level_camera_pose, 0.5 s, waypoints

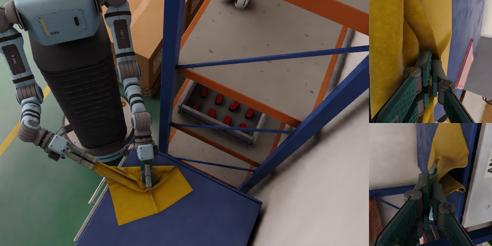R -233 1160 353, 88 29 -37, -26 96 12, 2. L -31 1238 306, 14 48 -86, 17 -87 -46, 1. Camera 2367, 8 91 41, 100 -8 0
R442790338588529463474596512002 L492810326514548414517413454001

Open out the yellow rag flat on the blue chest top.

R446795331585529457474596514000 L501811319523540411519409464000
